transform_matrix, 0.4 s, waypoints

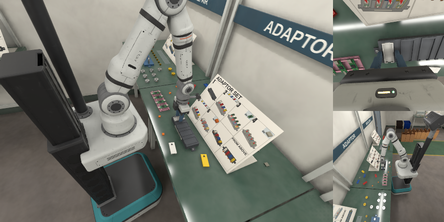R 392 -43 842, 0 0 -100, -20 -98 0, 37. Base. Camera -18 -500 1480, 40 59 -70, 86 -51 7
matrix: 0.981 -0.196 0.004 0.392 -0.196 -0.981 0.002 -0.043 0.004 -0.003 -1.000 0.842; gripper: 0.037
base: 0.000 0.000 0.000

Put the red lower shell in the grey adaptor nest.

matrix: 1.000 0.024 0.003 0.401 0.024 -1.000 0.003 -0.022 0.003 -0.003 -1.000 0.869; gripper: 0.046
